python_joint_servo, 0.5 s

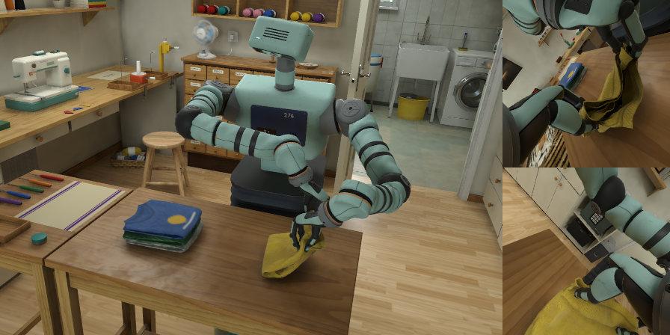R joints 103 19 -79 86 108 -59 15, 426 176 108, 0 -7 -100, 3 100 -7, 1, tips 11 28 105, 14 41 105, 4 43 106. L joints 63 41 -25 74 136 -119 -31, 556 166 99, 1 -10 -100, 28 95 -9, 0, tips 12 -27 105, 22 -40 105, 4 -41 106. Torso joints 189. Base. Camera 1459 248 689, -89 -22 -40, -26 96 5
right.servo_j([1.791, 0.332, -1.384, 1.499, 1.885, -1.036, 0.263])
right.gripper.move(0.001)
right.move_thumb(0.011, 0.028, 0.105)
right.move_index(0.014, 0.041, 0.105)
right.move_middle(0.004, 0.043, 0.106)
left.servo_j([1.107, 0.709, -0.431, 1.286, 2.374, -2.072, -0.540])
left.gripper.move(0.000)
left.move_thumb(0.012, -0.027, 0.105)
left.move_index(0.022, -0.040, 0.105)
left.move_middle(0.004, -0.041, 0.106)
torso.move(0.189)
base.move(0.000, 0.000, 0.000)

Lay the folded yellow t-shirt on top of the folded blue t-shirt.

right.servo_j([1.824, 0.538, -1.307, 1.682, 1.994, -1.091, 0.276])
right.gripper.move(0.000)
right.move_thumb(0.014, 0.046, 0.099)
right.move_index(0.016, 0.030, 0.101)
right.move_middle(0.003, 0.037, 0.103)
left.servo_j([1.247, 0.695, -0.510, 1.346, 2.319, -1.993, -0.286])
left.move_thumb(0.014, -0.048, 0.098)
left.move_index(0.016, -0.030, 0.100)
left.move_middle(0.004, -0.034, 0.102)
